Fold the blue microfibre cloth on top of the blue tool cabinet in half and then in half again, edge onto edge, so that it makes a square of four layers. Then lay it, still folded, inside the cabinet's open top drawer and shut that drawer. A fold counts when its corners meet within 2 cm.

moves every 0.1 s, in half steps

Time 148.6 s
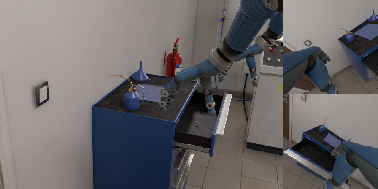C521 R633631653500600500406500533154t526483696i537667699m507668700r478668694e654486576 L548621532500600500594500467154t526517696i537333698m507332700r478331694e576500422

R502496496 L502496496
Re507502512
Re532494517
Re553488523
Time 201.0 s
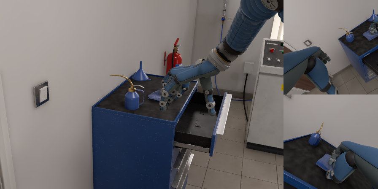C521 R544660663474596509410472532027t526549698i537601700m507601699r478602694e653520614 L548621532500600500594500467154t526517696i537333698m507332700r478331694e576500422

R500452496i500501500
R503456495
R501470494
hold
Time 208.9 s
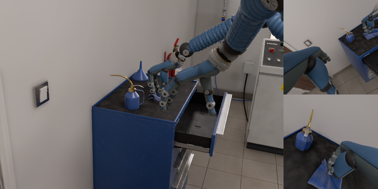C521 R523661672497600501413497549000t527562698i538585700m508584698r478581693e642539618 L548621532500600500594500467154t526517696i537333698m507332700r478331694e576500422

R505474494
R505464494
R503462493
R502468496m500493497
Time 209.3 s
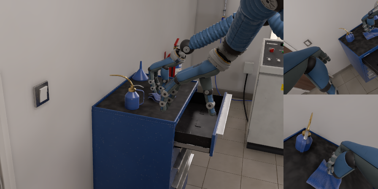C521 R524656671497600501413497549000t527562698i538585700m508583698r478581693e644536618 L548621532500600500594500467154t526517696i537333698m507332700r478331694e576500422

hold
R502492496
Ri498479492
hold
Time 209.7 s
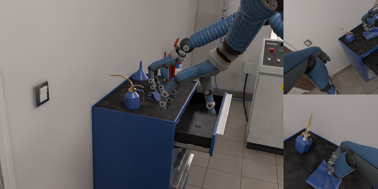C521 R524655671498600501413497549000t526562698i537585700m507583698r478581693e644536618 L548621532500600500594500467154t526517696i537333698m507332700r478331694e576500422

Rt504533487
hold
R497494496m501493497
R481496502502496501500i499478491
R464498510502494501500
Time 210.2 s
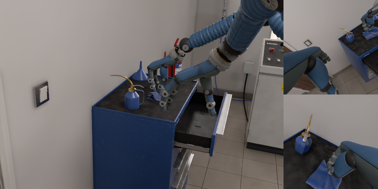C521 R522655672497600501412497548000t527563698i539585701m507583699r478581693e644537618 L548621532500600500594500467154t526517696i537333698m507332700r478331694e576500422

R452502517502490501500t504533487
R449502520502490501500
R446502521503490504500
R447498519504490506500
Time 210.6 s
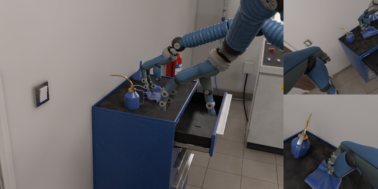C521 R512656676499600501409498542000t527564698i540585701m507583699r478581693e638549619 L548621532500600500594500467154t526517696i537333698m507332700r478331694e576500422

R447498519504490506500 L503496495
R456492515502490505500
R479474508502494505500
R504454497502496505500
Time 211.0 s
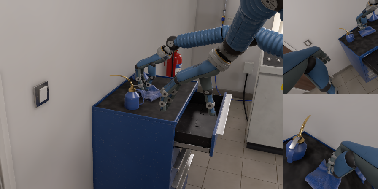C521 R505655679497600501407497537000t527564698i540585701m507583699r478581693e631561618 L547621532500600500594500467154t526517696i537333698m507332700r478331694e576500422

R527434489504498506500
R544430481504500506500
R556438475504500506500e562442522 L504496497
R560448475502500505500
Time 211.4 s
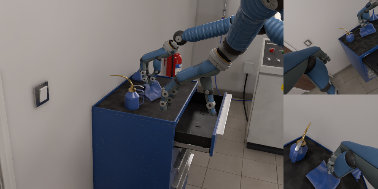C521 R512644677492600504407491537000t527564698i540585701m507583699r478581693e642547621 L548621532500600500594500467154t526517696i537333698m507332700r478331694e576500422

R555460477500500504500 L501498498
R544470481499500502500
R526480486i496478491
R513488491499498497500
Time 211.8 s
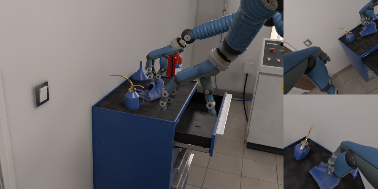C521 R519640674489599505408488537000t526564698i538585701m507583699r478581693e652538623 L548621532500600500594500467154t526517696i537333698m507332700r478331694e576500422

hold
hold
R502496496t504532487
hold
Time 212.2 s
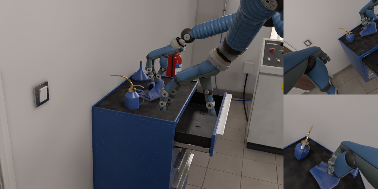C521 R519640674491599504407490536000t526564697i537585701m507583699r478581693e652538624 L548621532500600500594500467154t526517696i537333698m507332700r478331694e576500422

hold
R502492496
hold
hold
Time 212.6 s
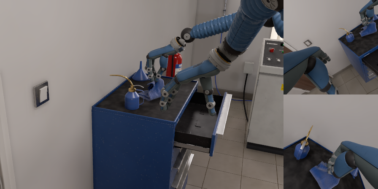C521 R519640675491599504407490536000t526564697i537585701m507583699r478581693e652538624 L548621532500600500594500467154t526517696i537333698m507332700r478331694e576500422

hold
R503494495
hold
R503494493502502501500
R513494482503506504500
R525492470504512506500
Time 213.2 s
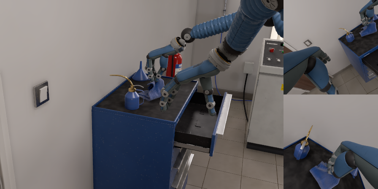C521 R519640674490599505408489537000t526564697i537585701m507583699r478581693e653537623 L548621532500600500594500467154t526517696i537333698m507332700r478331694e576500422

R536492460505516509500e491430458
R541492455505516509500e470420437
R539498454504516506500
R536502457503516504500
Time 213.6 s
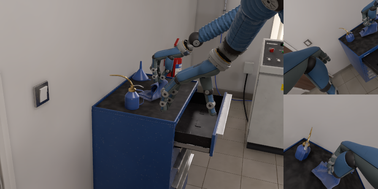C521 R525639668483598508413481545000t526564697i537585701m507583699r478581693e650518611 L548621532500600500594500467154t526517696i537333698m507332700r478331694e576500422

R530508459504514502500 L499498497
R529512461504514500500e408470391
R532516460506512501500e411486397
R539522454507516503500e411496392
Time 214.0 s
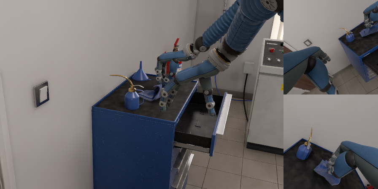C521 R530640663479597512418476552000t526564697i537585701m507583699r478581693e634508588 L547621532500600499594499467154t526517696i537333698m507332700r478331694e576500422

R546530449510516507500e406510385
R548540445511518510500
R546548449510514507500
R538552456508512506500
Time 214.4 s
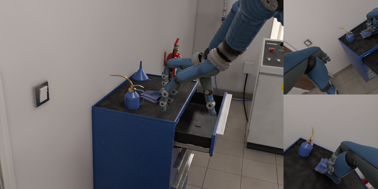C521 R538645655473594520426466558000t526564697i537585701m507583699r478581693e619509567 L548621532500600499594500467154t526517696i537333698m507332700r478331694e576500422

R534552465505510503500 L503498499
R527550471504508502500
R522540477502506501500
R513524482
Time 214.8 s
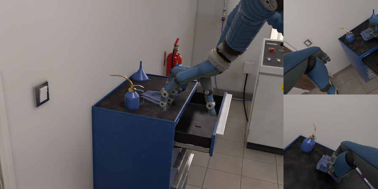C521 R543654650471592525431462561000t525564697i537585701m507583699r478581693e610516559 L548621532500600500594500467154t526517696i537333698m507332700r478331694e576500422

L502496496
hold
hold
R501496498501500498500
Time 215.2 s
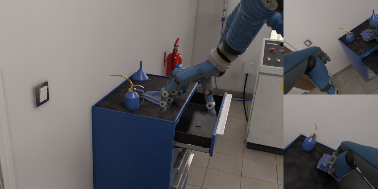C521 R544655649471593525431462561000t525564697i537585701m507583699r478581693e609517558 L548621532500600500594500467154t526517696i537333698m507332700r478331694e576500422

hold
hold
R502496496
hold
Rt504528489i499481492m500494497r500502500
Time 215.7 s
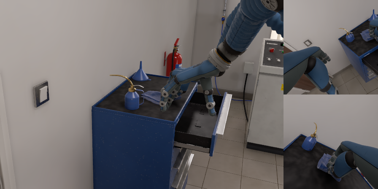C521 R544655649472593525430462561000t525564697i537585701m507583699r478581693e609517558 L548621532500600500594500467154t526517696i537333698m507332700r478331694e576500422

Rt503510495i499495496m500504499r500510501 L502496496
Rt501490500i500515501m500515500r500520501
Rt501482501i499516500m500515500r500514500
Rt501480502i500516499m500516501r500512500
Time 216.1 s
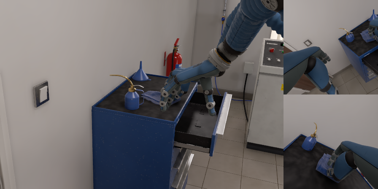C521 R544655649472593525430462561021t526552698i537599701m507598699r478598694e609517558 L548621532500600500594500467154t526517696i537333698m507332700r478331694e576500422

Rt500489501i500507499m500507501
Rt500498500i500502499r500504500
Ri500499500
hold
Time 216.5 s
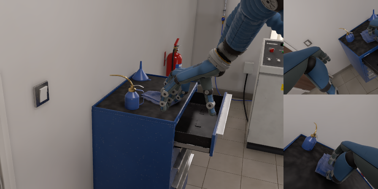C521 R544655649472593525431462561031t526546698i537603699m507603700r478603694e609517558 L548621532500600500594500467154t526517696i537333698m507332700r478331694e576500422

hold
hold
hold
R501498498
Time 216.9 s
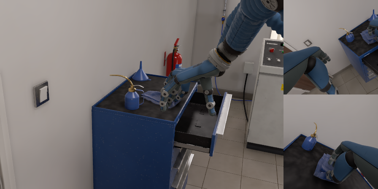C521 R544655649472593525431462561031t526547698i537603699m507603700r478603694e609517558 L548621532500600500594500467154t526517696i537333698m507332700r478331694e576500422

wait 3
R502496496
hold
R502494496
R501476498
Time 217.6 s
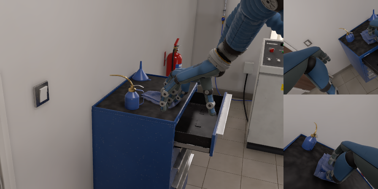C521 R544656649472593525431462561031t526547698i537603699m507603700r478603694e609517558 L548621532500600500594500467154t526517696i537333698m507332700r478331694e576500422

R500454500498500499500
R491434509494500493500
R483430518489500486500
R470438532481500480500
